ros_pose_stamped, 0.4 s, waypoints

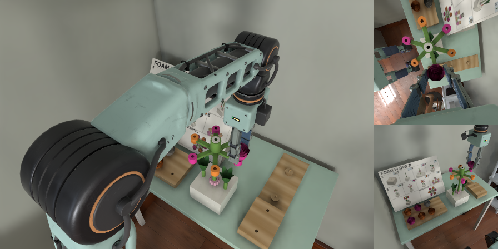R 477 -7 307, 0 0 -100, 100 0 0, 47. Base. Camera 84 -157 842, 53 43 -73, 58 -81 -6
pose: {position: {x: 0.4770, y: -0.0069, z: 0.3069}, orientation: {x: -0.707, y: -0.707, z: 0.000, w: 0.000}}
gripper: {position: 0.0468}
base: {forward: 0.0000, left: 0.0000, turn_left: 0.000}

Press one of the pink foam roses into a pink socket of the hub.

pose: {position: {x: 0.4760, y: -0.0068, z: 0.2964}, orientation: {x: -0.707, y: -0.707, z: 0.000, w: 0.000}}
gripper: {position: 0.0371}
base: {forward: 0.0001, left: 0.0001, turn_left: 0.000}
